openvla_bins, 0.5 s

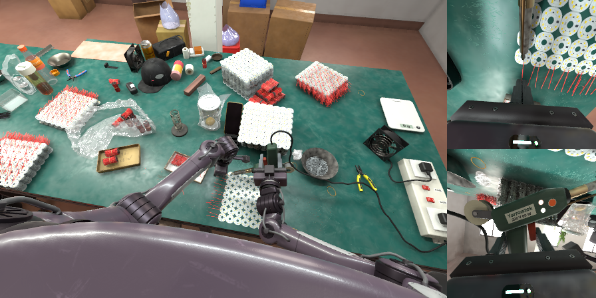R 181 33 772, 17 -69 70, -96 4 28, 54. L -21 101 874, -16 50 85, -12 85 -52, 0. Base. Head 12 58. Camera 1566, 0 -53 -85

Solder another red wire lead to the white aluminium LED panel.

128 128 129 128 128 128 104 128 129 130 128 128 128 0 128 128 128 128 128
